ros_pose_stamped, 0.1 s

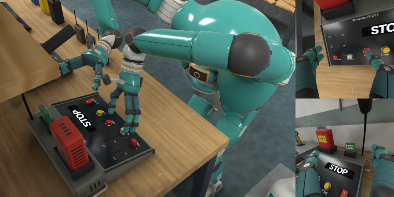R 575 -134 168, 89 44 -4, 44 -90 -1, 126, tips 0 -75 146, 12 74 146, -12 74 147. L 534 41 113, 46 20 -86, -12 -95 -29, 111, tips 0 65 145, 12 -63 147, -12 -63 147. Camera 824 528 746, -45 -55 -70, -78 63 0
right_pose: {position: {x: 0.5747, y: -0.1344, z: 0.1679}, orientation: {x: -0.704, y: -0.161, z: -0.673, w: 0.162}}
right_gripper: {position: 0.1261}
right_thumb: {thumb_x: 0.0000, thumb_y: -0.0751, thumb_z: 0.1457}
right_index: {index_x: 0.0115, index_y: 0.0743, index_z: 0.1463}
right_middle: {middle_x: -0.0115, middle_y: 0.0742, middle_z: 0.1465}
left_pose: {position: {x: 0.5341, y: 0.0408, z: 0.1127}, orientation: {x: -0.961, y: 0.092, z: -0.228, w: 0.127}}
left_gripper: {position: 0.1107}
left_thumb: {thumb_x: 0.0000, thumb_y: 0.0647, thumb_z: 0.1454}
left_index: {index_x: 0.0115, index_y: -0.0633, index_z: 0.1468}
left_middle: {middle_x: -0.0115, middle_y: -0.0630, middle_z: 0.1470}

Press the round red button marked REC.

right_pose: {position: {x: 0.5748, y: -0.1344, z: 0.1679}, orientation: {x: -0.704, y: -0.161, z: -0.673, w: 0.163}}
right_thumb: {thumb_x: 0.0000, thumb_y: -0.0750, thumb_z: 0.1460}
right_index: {index_x: 0.0115, index_y: 0.0744, index_z: 0.1462}
right_middle: {middle_x: -0.0115, middle_y: 0.0740, middle_z: 0.1462}
left_pose: {position: {x: 0.5375, y: 0.0400, z: 0.0981}, orientation: {x: -0.961, y: 0.092, z: -0.228, w: 0.128}}
left_gripper: {position: 0.1105}
left_thumb: {thumb_x: 0.0000, thumb_y: 0.0646, thumb_z: 0.1454}
left_index: {index_x: 0.0115, index_y: -0.0630, index_z: 0.1467}
left_middle: {middle_x: -0.0115, middle_y: -0.0633, middle_z: 0.1470}
